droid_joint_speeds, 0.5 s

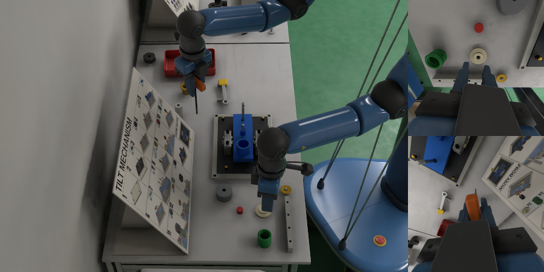R joints -6 40 66 0 -106 -100, 653 -157 161, 0 -1 -100, 96 27 0, 21. L joints 0 29 66 0 -95 -36, 609 214 57, 0 0 -100, -59 -81 0, 30. Torso joints 774. Base. Camera 1071 986 1286, -24 -63 -74, -92 40 -4

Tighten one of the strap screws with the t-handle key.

[-0.05, -0.05, 0.02, 0.00, 0.03, -0.24, 0.89, 0.00, 0.00, 0.00, 0.00, 0.00, 0.00, 0.68, 0.000, 0.000, 0.000, 0.000]
